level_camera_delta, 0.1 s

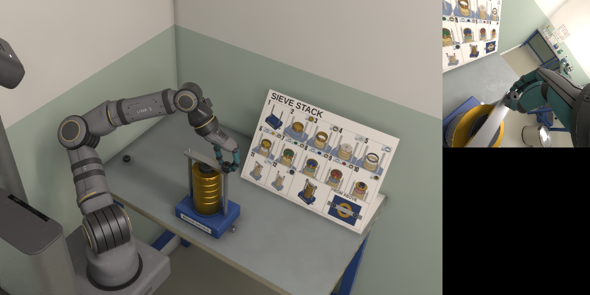R 26 963 1051, 0 100 1, 87 0 -49, 18, tips 13 24 104, 19 54 105, 4 57 106. Base. Camera 1207, 1 65 76, 100 -1 0

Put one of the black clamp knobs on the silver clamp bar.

R499501498499513500501t499500500i500500500m500501500 B500500500
